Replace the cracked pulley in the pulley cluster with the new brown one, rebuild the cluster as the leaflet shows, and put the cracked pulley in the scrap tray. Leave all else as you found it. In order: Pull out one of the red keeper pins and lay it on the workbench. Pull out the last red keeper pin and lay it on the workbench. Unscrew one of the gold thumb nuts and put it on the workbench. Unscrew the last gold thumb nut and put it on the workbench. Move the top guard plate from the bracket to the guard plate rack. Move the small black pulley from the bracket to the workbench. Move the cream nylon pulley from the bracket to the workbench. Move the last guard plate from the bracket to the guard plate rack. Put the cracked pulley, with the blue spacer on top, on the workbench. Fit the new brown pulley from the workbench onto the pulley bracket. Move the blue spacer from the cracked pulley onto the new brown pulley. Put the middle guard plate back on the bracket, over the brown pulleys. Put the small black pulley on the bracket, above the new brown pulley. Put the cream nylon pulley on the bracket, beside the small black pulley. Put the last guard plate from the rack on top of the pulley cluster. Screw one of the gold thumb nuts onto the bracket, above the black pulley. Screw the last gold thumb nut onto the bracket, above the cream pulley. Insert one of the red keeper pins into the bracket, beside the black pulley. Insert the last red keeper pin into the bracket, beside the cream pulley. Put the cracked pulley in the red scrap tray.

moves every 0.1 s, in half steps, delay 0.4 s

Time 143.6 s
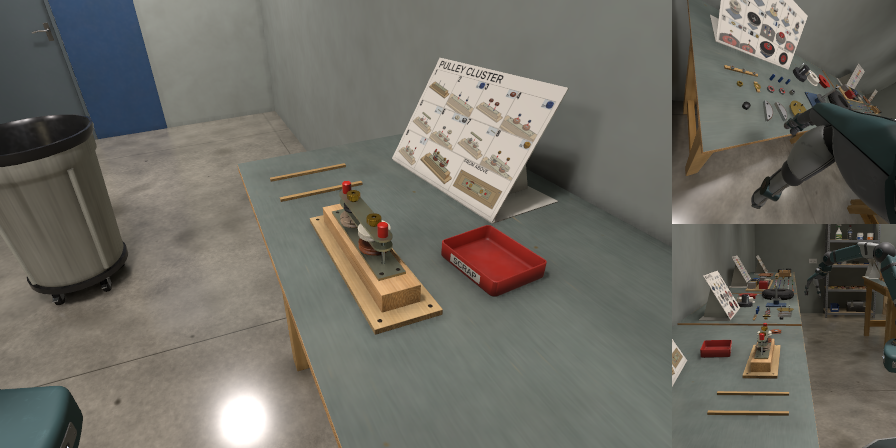C531 R509584231501600501584500446096t515488623i521606624m504606625e408523289

hold
R500496500
R500484500e500484500
R500468500e500466500
R500452500e500454500
R500444500e500454500
R500448500e500456500
R500454500e500456500
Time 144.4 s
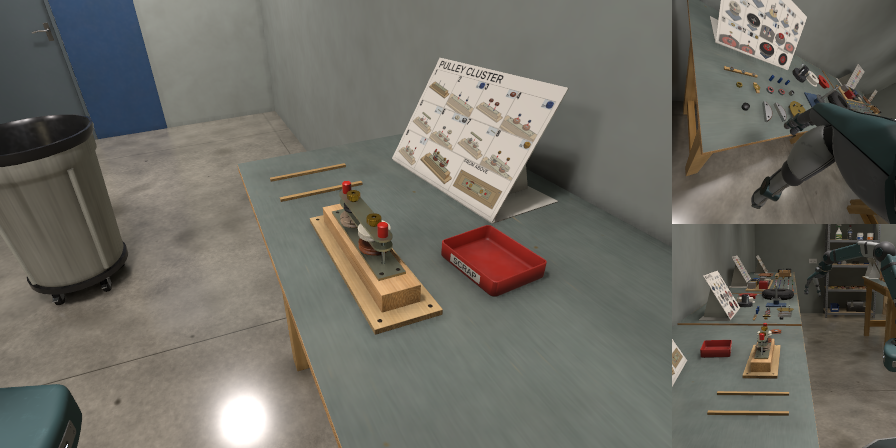C531 R509581231501600501584500446096t515488623i521606624m504606625e408522290

R500458500e500456500
R500458500e500456500
R500456500e500456500
R500458500e500456500
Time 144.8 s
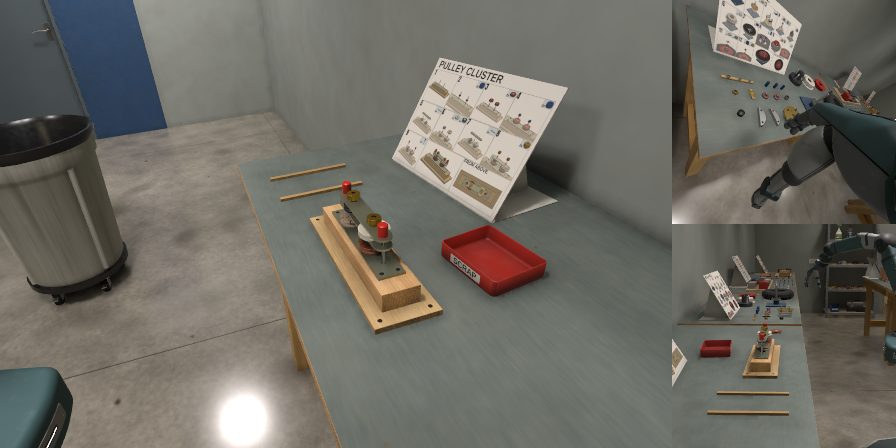C531 R509571231500600501584500446096t515488623i521606624m504606625e408513290

R500470500e502456499
R500486500
hold
hold
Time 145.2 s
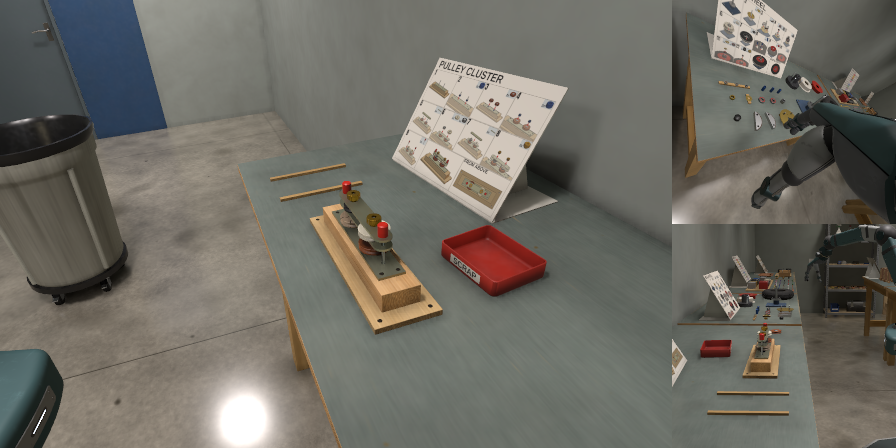C531 R509562231501600501584500446096t515488623i521606624m504606625e408503290

hold
hold
hold
B500500503
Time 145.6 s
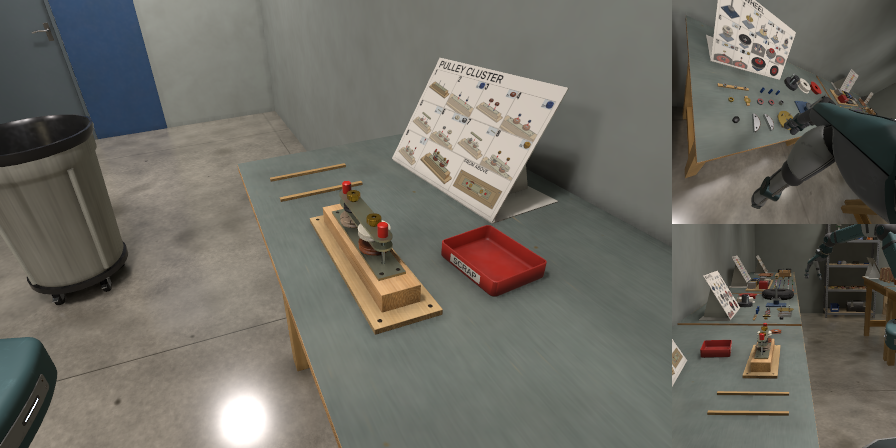C531 R509559231500600501584500446096t515488623i521606624m504606625e408498289

B500500510
B500500519
B500500527
B500500535
R501500502 B500500542
B500500549
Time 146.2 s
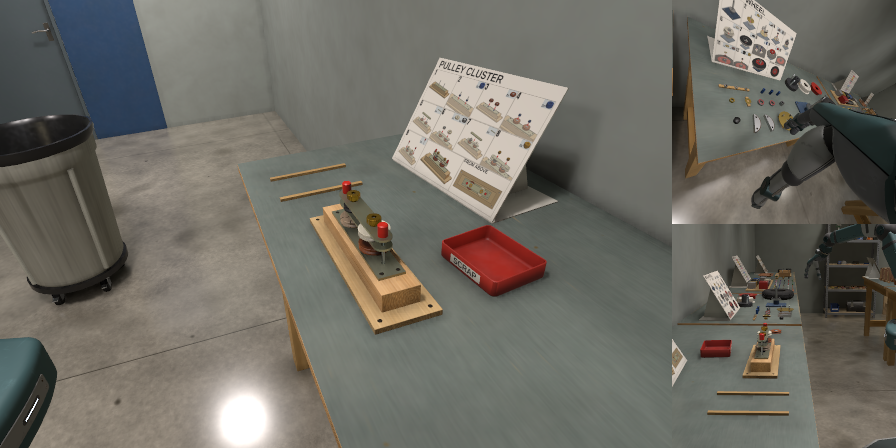C531 R510559232501600501585500447096t515488623i521606624m504606625e408498290

B500500555
B500500562
B500500568
B500500573
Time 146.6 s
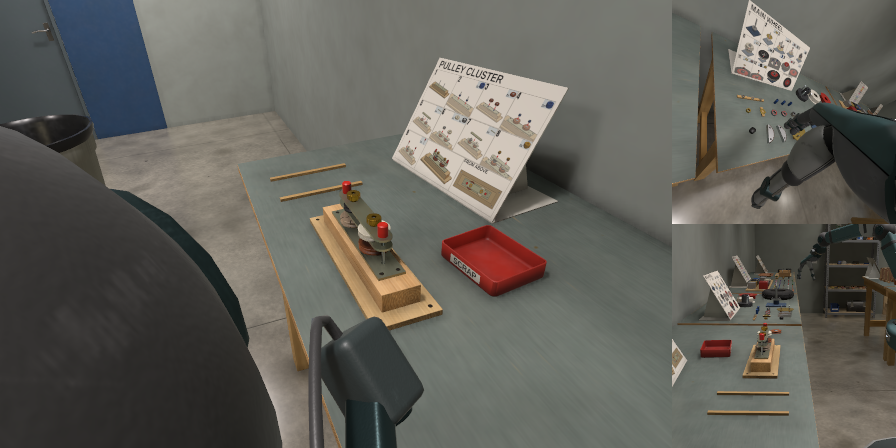C531 R517559247500600501590500455096t515488623i521606624m504606625e410498295

R499498503 B500500576
B500500581
B500500584
B500500586
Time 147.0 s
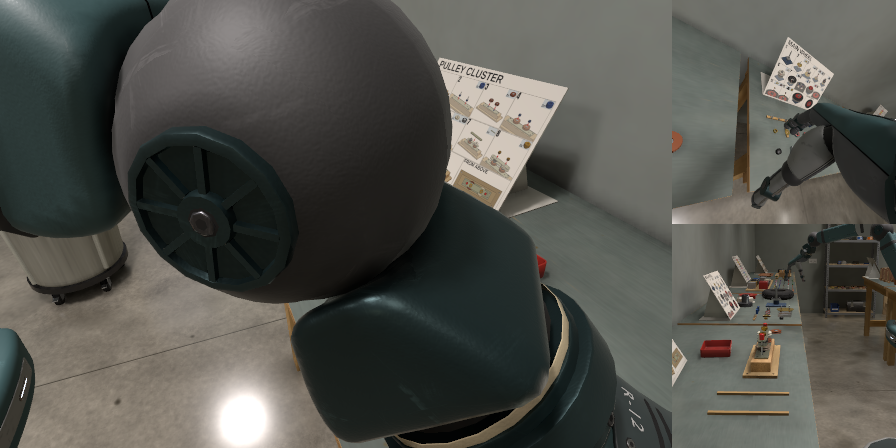C531 R525559276500600501596500472096t515488623i521606624m504606625e412498304

B500500587
B500500588
B500500588
B500500587
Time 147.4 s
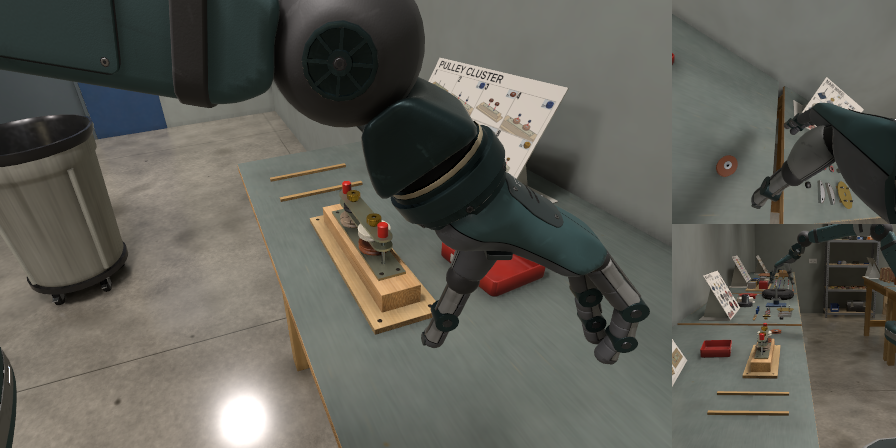C531 R528559314500600501600500494096t515488623i521606624m504606625e411498316

B500500586
B500500583
B500500580
B500500576
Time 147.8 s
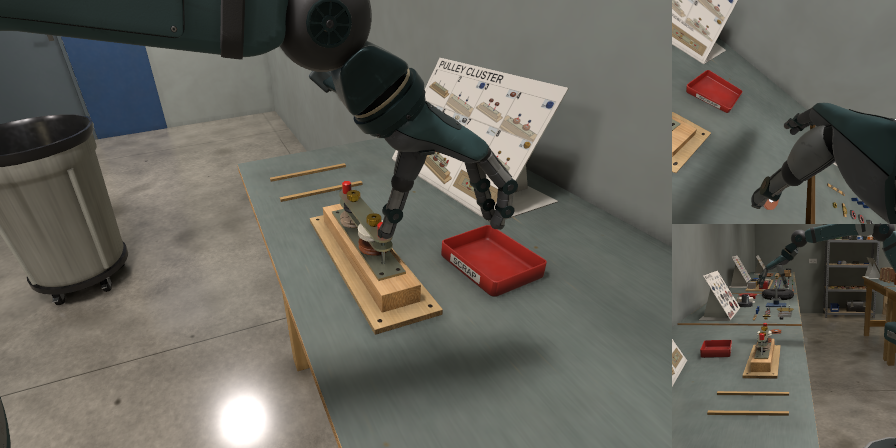C531 R522559356500600501598500519096t515488623i521606624m504606625e408498328

B500500571
B500500566
B500500560
R500500500 B500500554
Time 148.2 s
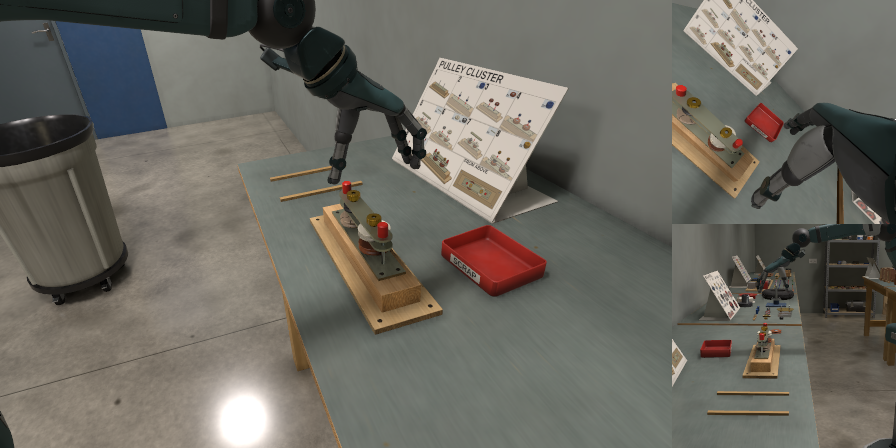C531 R506559394500600501591500542096t515488623i521606624m504606625e402498339

B500500547
B500500540
R502500499 B500500532
B500500524
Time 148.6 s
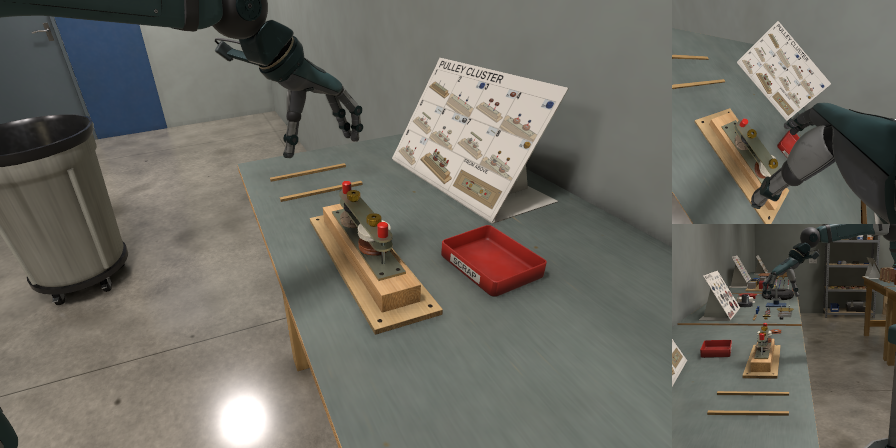C531 R487559420499600501581500559096t515488623i521606624m504606625e396498347

B500500516
R502500499 B500500508
B505500502
B516500500
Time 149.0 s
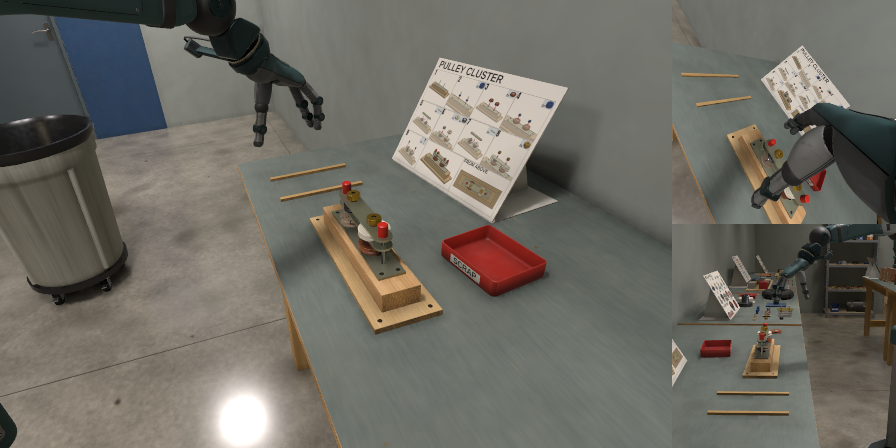C531 R473559435499600501573500568096t515488623i521606624m504606625e391498351

B531500499
B545500499
B555500499
B561500500
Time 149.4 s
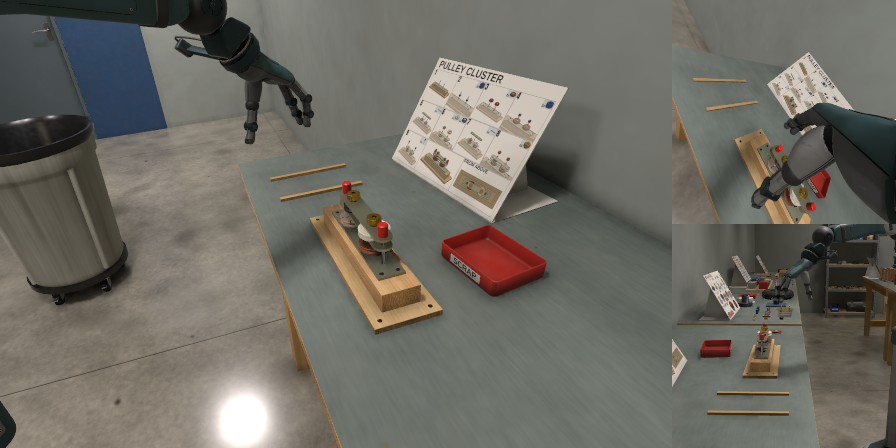C531 R470559438500600501571500570096t515488623i521606624m504606625e390498352

B562500500
B560500500
B553500500
B543500500
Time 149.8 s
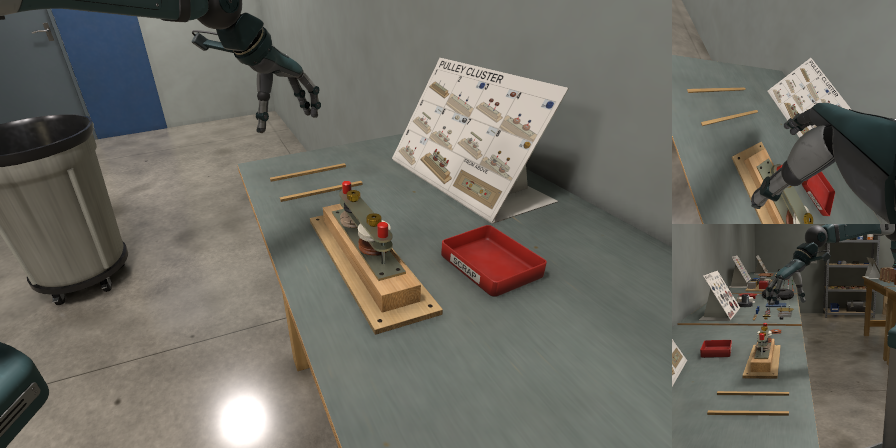C531 R473559454500600501571500570096t515488623i521606624m504606625e393498369

B530500500
B515500500
hold
hold
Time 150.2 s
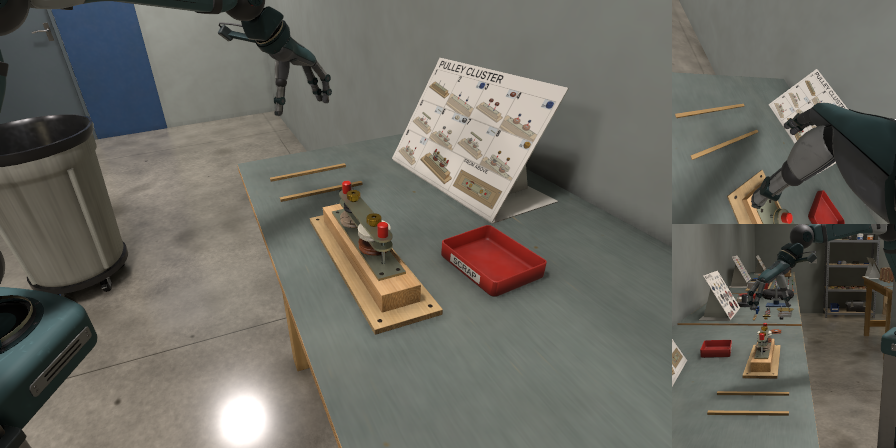C531 R478559479499600501571500570096t515488623i521606624m504606625e398498393

hold
hold
hold
hold
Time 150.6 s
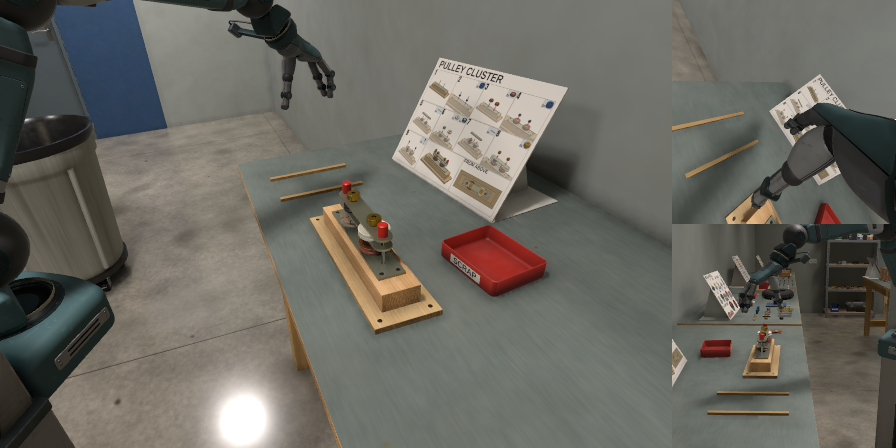C531 R479559486499600501571500570096t515488623i521606624m504606625e400498401

R504500500
R511500499499498498500
R519498494500498496500
R527496492501498493500
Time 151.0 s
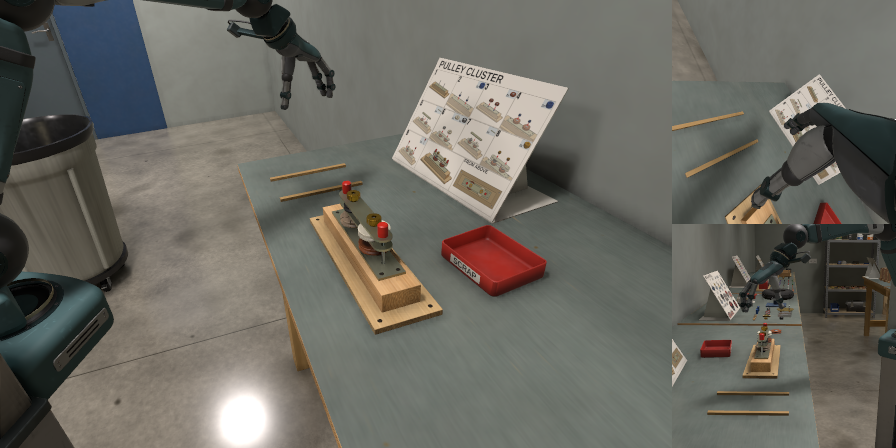C531 R479559486499600501571500570096t515488623i521606624m504606625e400498401

R536492491500496491500
R544490489500496488500
R556490485498496485500
R563490481497496483500
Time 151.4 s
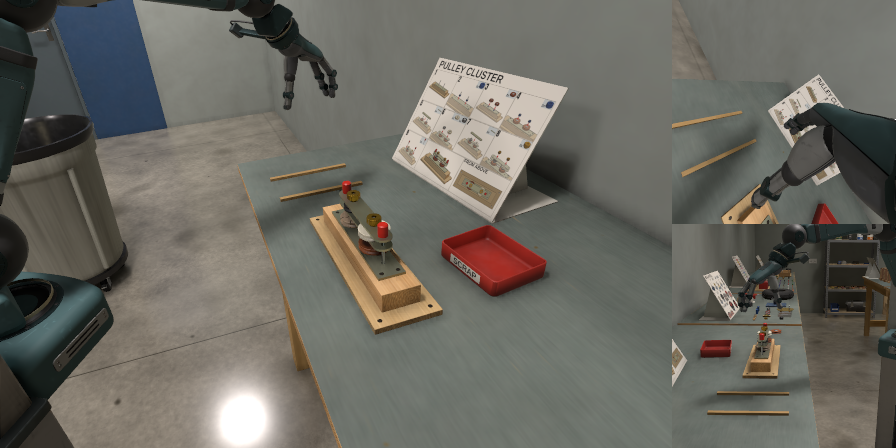C531 R481559486501600500571499571096t515488623i521606624m504606625e400498401

R569490476497494481500
R573488471497496481500
R573488466496496480500
R574486464495496478500
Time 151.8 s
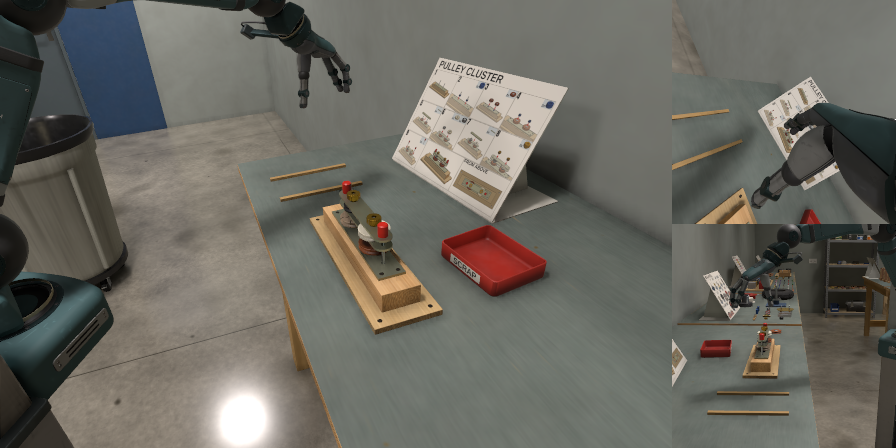C531 R491557484509600500568494573096t515488623i521606624m504606625e403500401

R573486459495496478500
R573484458495496478500
R572484456492496477500
R569486455493496479500
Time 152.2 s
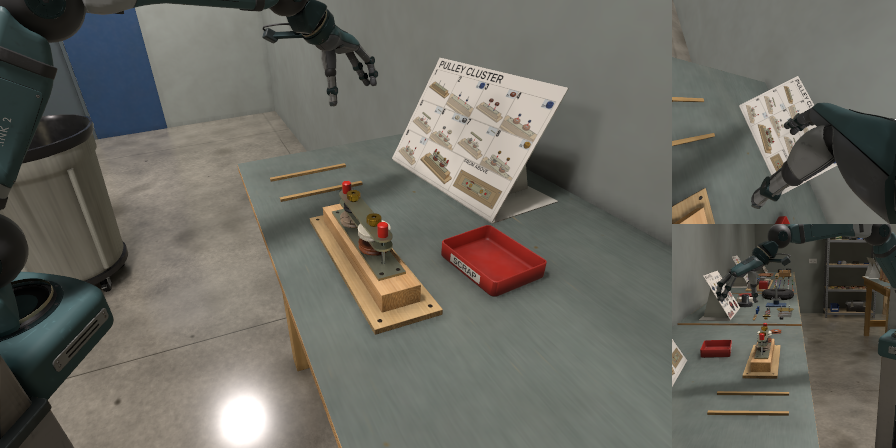C531 R507554478524597498564486576096t515488623i521606624m504606625e410502401

R566484454491498480500
R562484454492498482500
R555484458493500483500
R547488465494500485500
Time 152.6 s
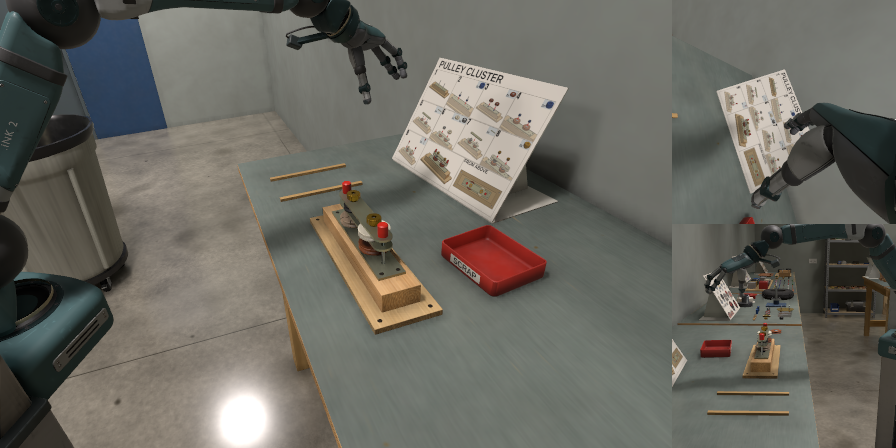C531 R521551470537593495560481578096t515488623i521606624m504606625e413504400

R539490471493500488500
R531494478495500491500
R521494484496500493500
R512496489
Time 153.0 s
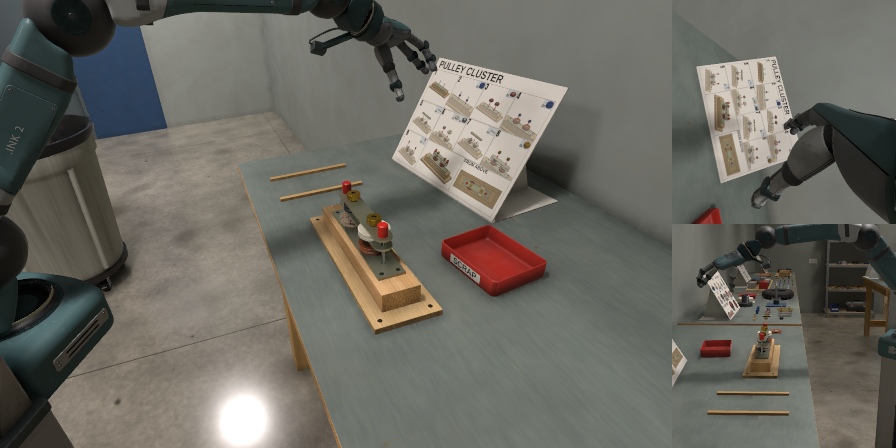C531 R534548462548587490556478580096t515488623i521606624m504606625e418506398

hold
hold
hold
Rm500499500
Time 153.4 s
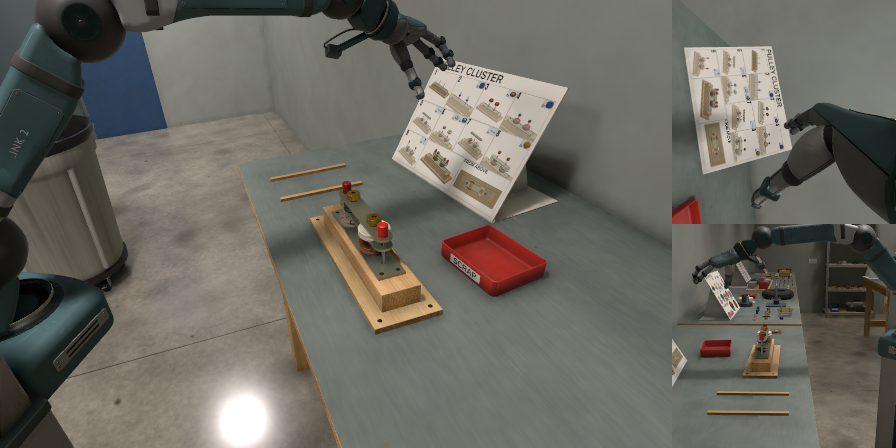C531 R541546457554583488554477581096t515488623i521606624m504606625e421508398

Ri498500500m500485500
Ri496500500m500453485
Ri495500500m501445465
Rm502458453
Ri498500500m502482464
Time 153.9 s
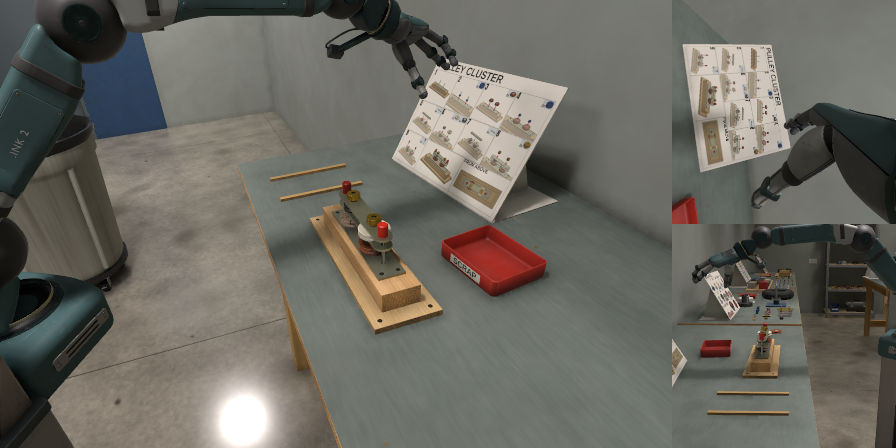C531 R542546456555583487554477581096t515488623i521606624m504605625e421508398

hold
Rm501498494
hold
R499502498t500511501i499489501m500500499
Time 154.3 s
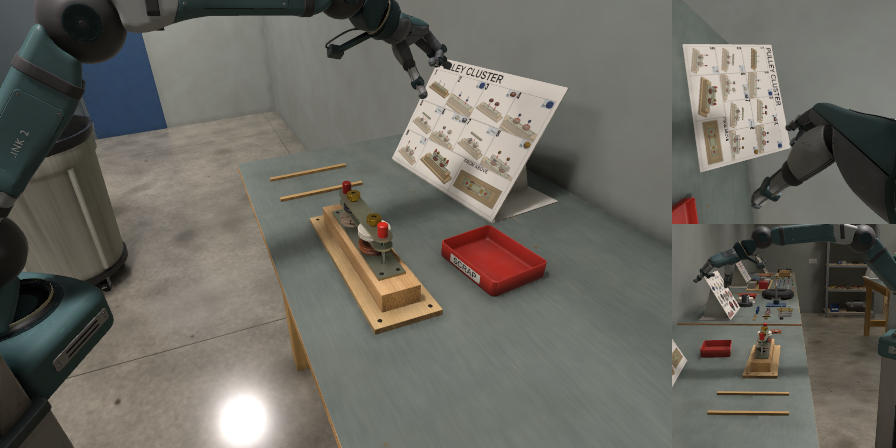C531 R542546456555583487554477581072t515488623i516604624m505546585e421508398

R498504497501502502500
R493506492503504505500t500514501i500486501
R489510488504506507500t500512500i500487500
R482514485506508510500t500513500i500487500
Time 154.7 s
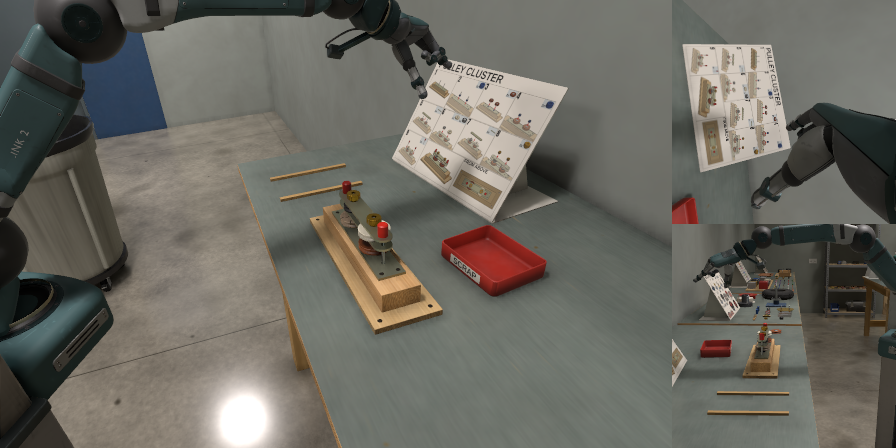C531 R542546456555583487554477581071t515488623i516605624m507543575e421508398

R477518479507510512500t500513500i500488500
R469522474506512515500t500512500i500494500
R463526470508514518500t500504500i500495500
R457528469511516519500t500502500i500496500
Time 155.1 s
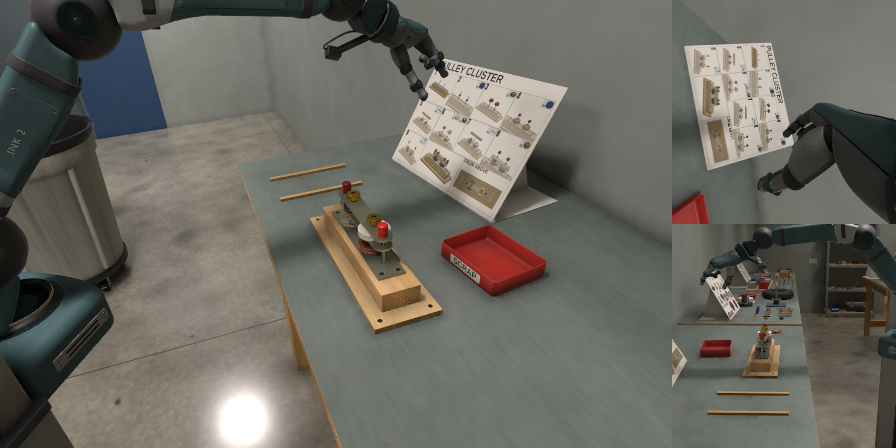C531 R540548454551585488557477579045t515505624i515586625m506544574e420507397

R454530466511518519500t500502500
R448532465510518522500t500499500i500499500
R444534465510518522500t501510498i501490498m500500499
R444536465510520522500t500502500i500499500m499500500
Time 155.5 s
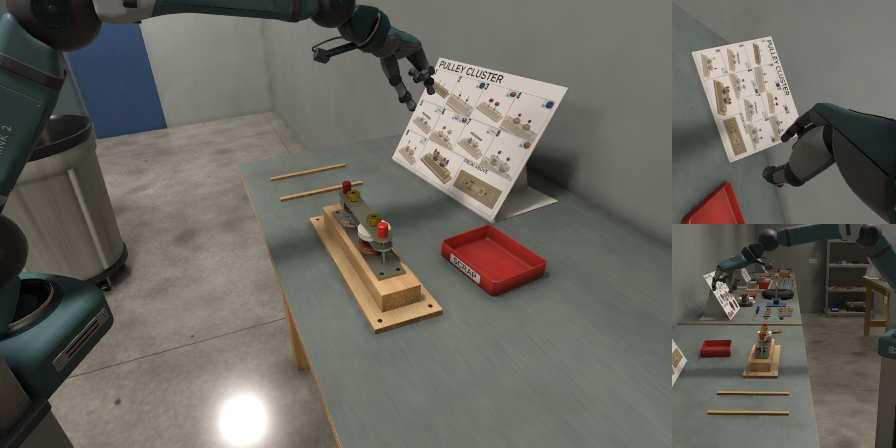C531 R533553449540591489566480572029t515516624i515577625m506544574e416504394

R447536463510520522500t500511498i501490498m500500499
R449534462509520520500t499497501i499504501m500500501
R448532465508520518500
R449526469508518518500t500495501i499506501
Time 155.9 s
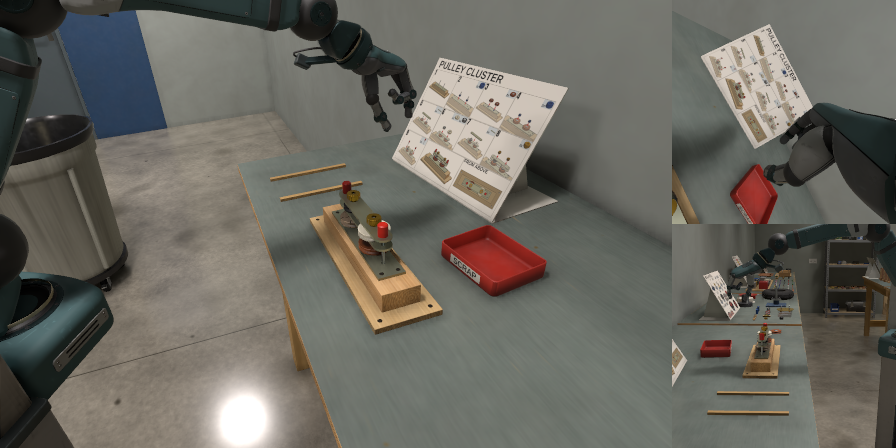C531 R521560442525596492577485561021t516521624i516571625m506544574e409499390

R453522473507516517500
R462518477505514513500
R469516481504512511500
R476512486502508508500
